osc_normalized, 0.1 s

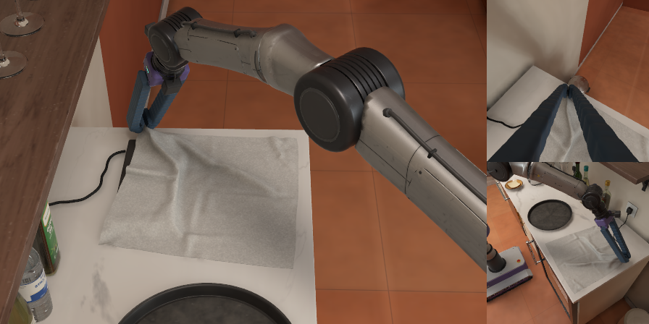R 795 -928 971, 30 -46 -83, -90 -44 -8, 1. Camera 509 482 2085, 3 -75 -66, -100 -3 -1

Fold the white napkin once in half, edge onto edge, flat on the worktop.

[-0.029, 0.013, 0.058, 0.065, -0.084, -0.040, 1.00]
